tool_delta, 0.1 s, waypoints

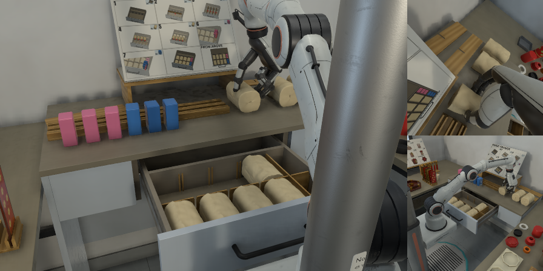R 145 388 1131, -44 90 -9, 85 44 30, 52, tips 21 26 177, 34 100 178, 9 100 178, -14 60 81, -31 59 74. Base. Camera 583, -1 44 90, 100 1 0

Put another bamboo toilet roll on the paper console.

R500500500499501500495t500504500i500501500m500501500r500499503l500500503 B500500500
